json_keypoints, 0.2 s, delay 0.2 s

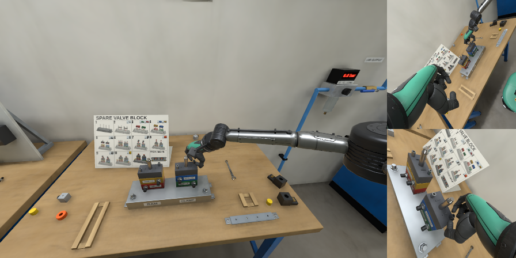R 545 -67 160, 0 0 -100, 83 56 0, 12, tips 17 28 106, 18 66 108, 7 44 74, -10 40 66, -22 39 59. L 270 328 446, 0 0 -100, -86 51 0, 12, tips 17 -28 106, 17 -67 108, 6 -44 74, -10 -40 66, -21 -39 59. Base. Camera 115 -10 601, 85 -10 -52, -11 -99 1
{"right": {"points": [544.8, -67.0, 280.0, 531.9, -76.1, 159.9, 558.4, -58.1, 160.0], "thumb": [17.0, 27.8, 106.3], "index": [17.7, 66.0, 107.8], "middle": [6.7, 43.6, 73.8], "ring": [-9.7, 40.5, 65.7], "little": [-21.5, 38.9, 59.4]}, "left": {"points": [270.4, 328.7, 566.3, 256.5, 336.5, 446.3, 284.2, 320.2, 446.3], "thumb": [17.2, -27.9, 106.2], "index": [17.2, -66.6, 108.0], "middle": [6.3, -43.5, 74.0], "ring": [-9.8, -40.2, 65.7], "little": [-21.0, -38.7, 59.3]}, "base": [0.0, 0.0, 0.000]}

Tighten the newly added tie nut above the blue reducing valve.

{"right": {"points": [545.1, -67.3, 279.6, 529.8, -75.6, 159.8, 558.4, -60.7, 159.5], "thumb": [16.5, 27.4, 106.3], "index": [18.0, 66.7, 107.7], "middle": [6.7, 43.6, 73.9], "ring": [-9.8, 40.5, 65.8], "little": [-20.9, 39.6, 58.6]}, "left": {"points": [270.5, 328.8, 566.2, 256.5, 336.7, 446.2, 284.4, 320.3, 446.2], "thumb": [17.1, -27.8, 106.2], "index": [17.1, -66.3, 108.0], "middle": [6.0, -43.7, 74.6], "ring": [-10.0, -40.0, 65.3], "little": [-20.7, -38.8, 59.3]}}
